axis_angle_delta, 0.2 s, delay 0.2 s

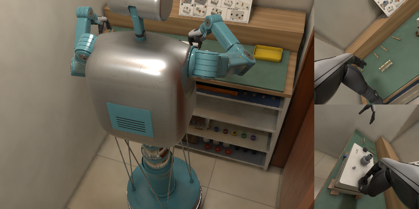R 531 -77 934, 0 -1 -100, 42 91 0, 12, tips 16 28 124, 15 65 125, 7 44 63. L 482 439 992, 0 0 -100, -100 0 0, 96, tips 15 12 123, 21 -106 124, 4 -106 125. Base. Camera -765 -413 1984, 60 29 -74, 32 -94 -10

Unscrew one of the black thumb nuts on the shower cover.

right position: 0.0 -0.1 0.1; rotation: 0.01 -0.01 1.00 9.8; gripper: 0.0; thumb: -0.1 1.0 -0.3; index: 0.2 -1.1 -0.3; middle: 0.0 0.1 -0.1
left position: 0.0 0.0 0.0
